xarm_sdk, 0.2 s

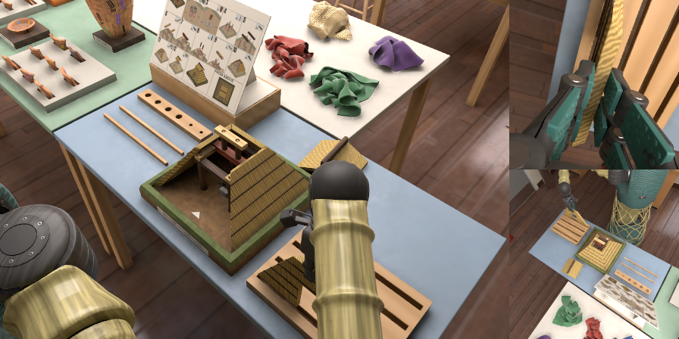R 258 -602 177, 0 0 -100, 86 -51 0, 12. Base. Camera -172 -583 877, 68 16 -72, 24 -97 0
arm.set_servo_cartesian([258.0, -602.5, 176.8, 179.9, 0.3, 59.5])
arm.set_gripper_position(89)
base.move(0.0, 0.0, 0.0)

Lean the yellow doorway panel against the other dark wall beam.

arm.set_servo_cartesian([268.0, -589.4, 221.4, 181.3, 0.2, 59.5])
arm.set_gripper_position(52)
base.move(0.1, 0.0, 0.0)
